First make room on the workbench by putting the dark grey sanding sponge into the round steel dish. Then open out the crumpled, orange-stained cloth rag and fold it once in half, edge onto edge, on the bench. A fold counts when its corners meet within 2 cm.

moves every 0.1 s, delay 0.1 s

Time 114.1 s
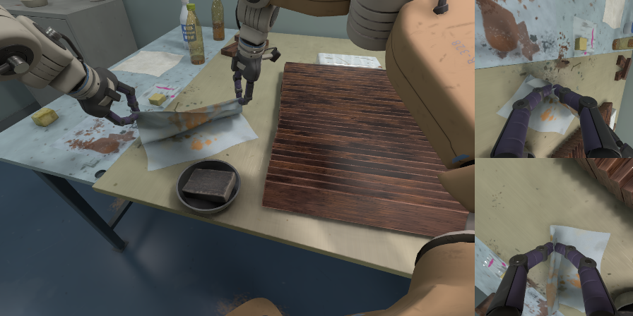C546 R502582387486596524537528411000t500493646i500507646e545513327 L436575359510580559525440576000t500505646i500493648e420515261

R505508489495500497500 L508512482495501501500
R505508488495500497500 L507514482495500501500
R506508487495500497500 L507514483494501502500
R506507488495500497500 L507513485495501501500
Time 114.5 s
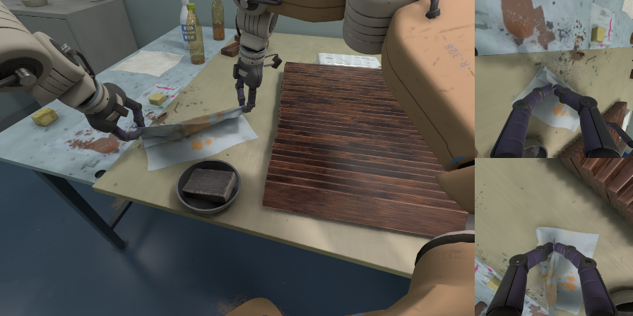C546 R504586383491598517538520410000t500493646i500507646e544514327 L440582352509584553527447580000t500505646i500493648e419514261

R505507488495500497500 L507512485496500501500
R505507489495500497500 L505511486496500501500
R505507489495500497500 L505511486496500500500
R504506490495500497500e489504498 L506511487496500500500
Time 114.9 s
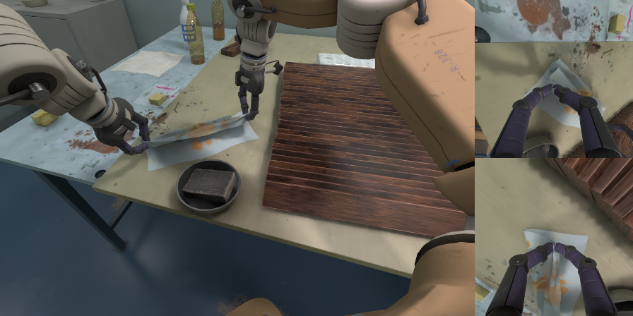C546 R506590378495599510539511409000t500493646i500507646e542515328 L443588346508588547529453583000t500505646i500493648e419514261

R505505490495500498500e489501497 L505510488496500501500
R503502493497500499500 L503505491
L501501495499500500500
hold
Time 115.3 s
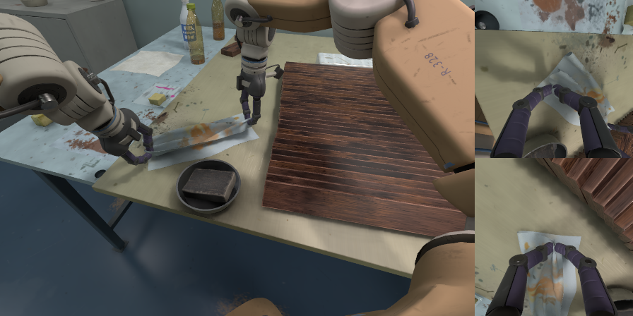C546 R507592376497600504539505408000t500493646i500507646e540515327 L445591342507590544529456585000t500505646i500493648e419515261

hold
hold
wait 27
R501502497 L501502496498500500500
R502507497500501499500 L503506493496500500500
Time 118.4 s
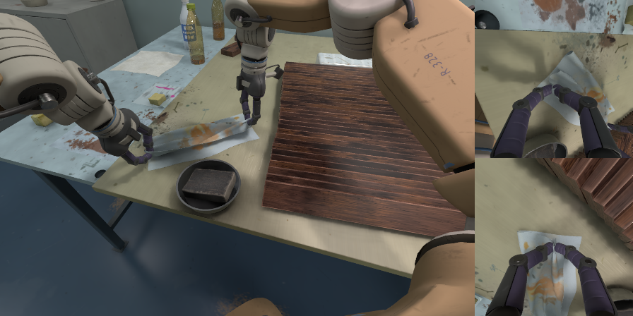C546 R507592376497600504539505408000t500493646i500507646e540515327 L445592342507590543529457586000t500505646i500493648e419515261

R502509497499501499500 L505507492495500501500
R502507497499501499500 L504506492496500501500t500467477i500548461
R501504497 L502503494498500500500t500475484i500539473
L501500496499500500500t500492494i500517490
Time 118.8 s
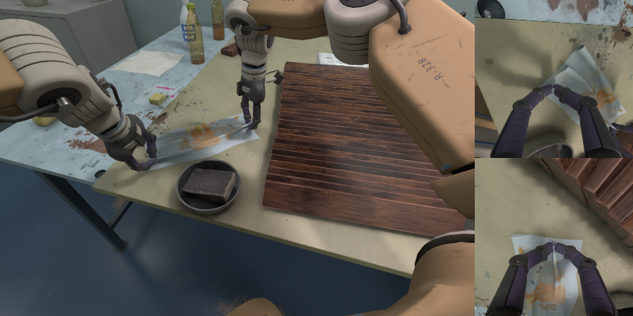C546 R508596376499600503538503408000t500493646i500507646e540517327 L446595340506593537529463588000t500505646i500493648e422516262

L500498497t500506499i500497498
R501498498 L499497497t500505500i500497499
Lt500509501i500492499
L499498496
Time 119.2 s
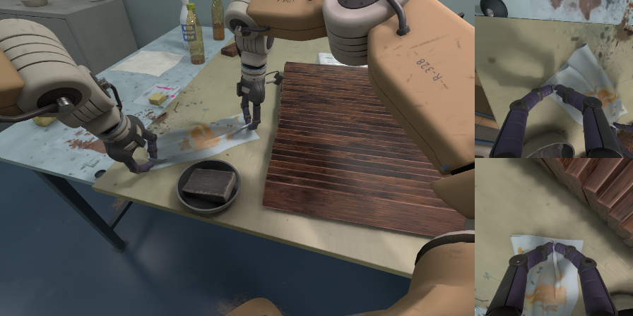C546 R508596376499600503538503408000t500493646i500507646e539518328 L446595339506593537529463588003t500510646i500491646e422516262

L498498491496500500500t500503500i500496500
L496499487493500501500
L496500485492500502500
L496500484492500501500
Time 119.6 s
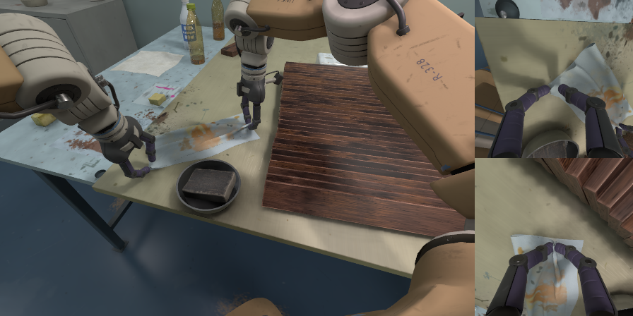C546 R508596376499600503538503408000t500493646i500507646e539518328 L445595335505595530530470591013t500515646i500486646e423515262

L495499483492500501500
L495497484493500501500
L495491483495500501500
L495484483
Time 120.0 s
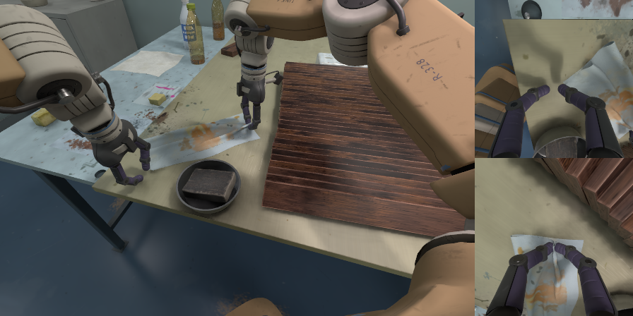C546 R508596376499600503538503408000t500493646i500507646e539518328 L443594329504598520530480593012t500515646i500486646e425514262

L496478484499500500500
L496478486
L498486491
hold
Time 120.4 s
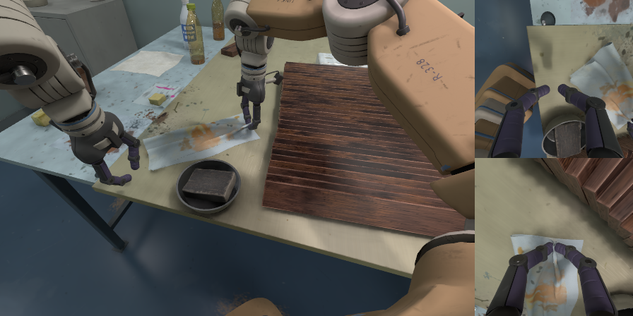C546 R508596376499600503538503408000t500493646i500507646e539518328 L441586323503598519530481593012t500515646i500486646e421507258

hold
hold
hold
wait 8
R501493494
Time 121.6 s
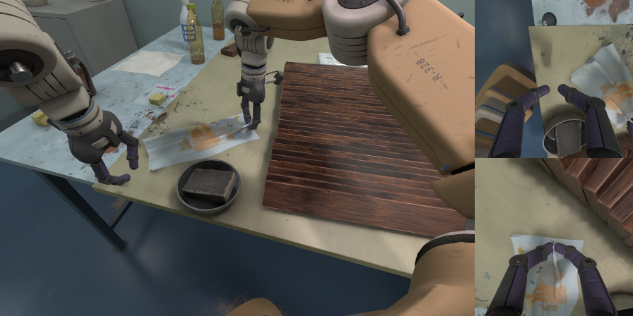C546 R508596376499600503538503408000t500493646i500507646e539518328 L441586323503598518530481594012t500515646i500486646e421507258

R502489492
R501494497
R498502502
R496506506
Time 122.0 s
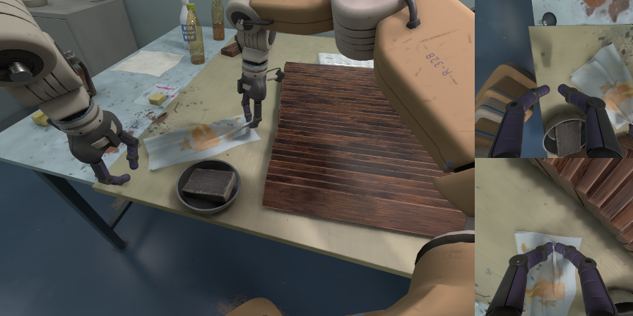C546 R508593375499600503538503407000t500493646i500507646e540516328 L441586323503598518530481594012t500515646i500486646e420507258

R497505506
R499501503
R500500499
hold
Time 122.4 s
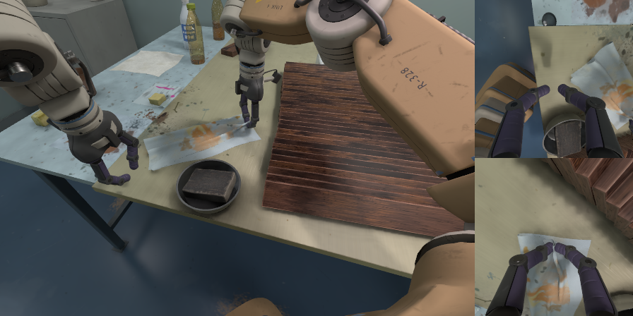C546 R507596378499600503538503407000t500493646i500507646e535520327 L442586323503598518530481594012t500515646i500486646e421507258

R500499497501500500500
hold
R501498497
hold
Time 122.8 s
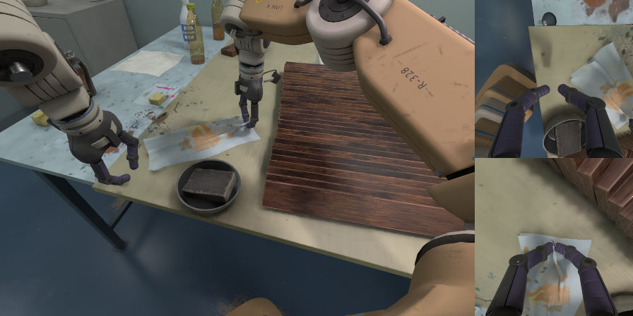C546 R507596378499600503538504408000t500493646i500507646e535520327 L442586323503598518530481594012t500515646i500486646e421507258

hold
hold
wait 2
R502492495
R503486493
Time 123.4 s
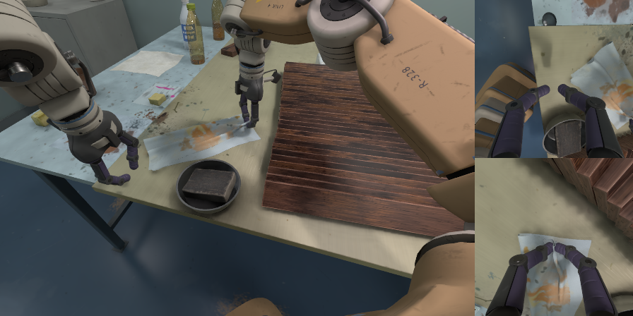C546 R507596378499600503538504408000t500493646i500507646e535520327 L441586323503598518530481594012t500515646i500486646e421507258

R503486491499500501500
R503489490
R503494492500500500500
hold
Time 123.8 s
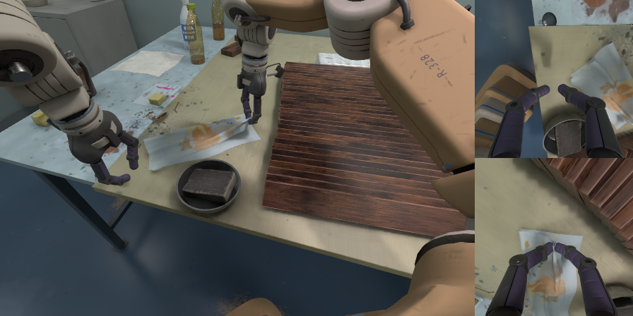C546 R508591376498600503538504408000t500493646i500507646e539515327 L441586323503598518530481594012t500515646i500486646e421507258

hold
hold
hold
R500503498
R500508498
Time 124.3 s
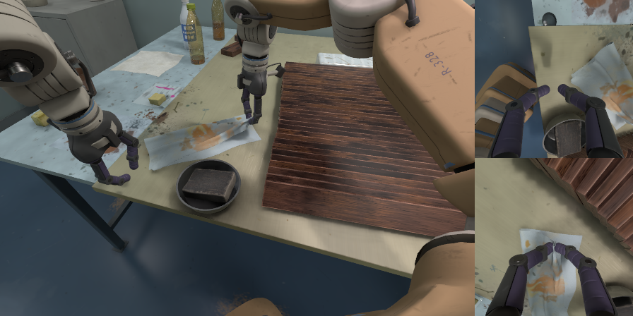C546 R508590375498600503538504408000t500493646i500507646e540515327 L441586323503598518530481594012t500515646i500486646e421507258

R500510498
R500509498500501499500t500533477i500455464
R500504497t500526484i500463475
R500500497500500500500t500509495i500484492
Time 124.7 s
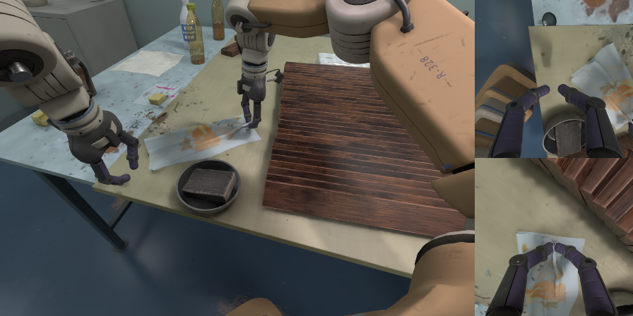C546 R508595375499600503537503407000t500493646i500507646e539517328 L441586323503598518530481594012t500515646i500486646e420507258

R501498497t500497500i500501500
Rt500496500i500503500
Rt500496500i500504500
hold
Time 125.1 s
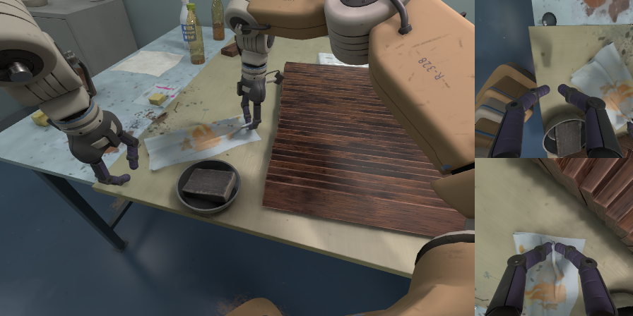C546 R508595375499600503537503407001t500491646i500508647e540517328 L441586323503598518530481594012t500515646i500486646e420507258

Rt500499500i500501500
Rt500498500i500503500
Rt500498500
R501499497i500502500
hold
Rt500497500i500503500
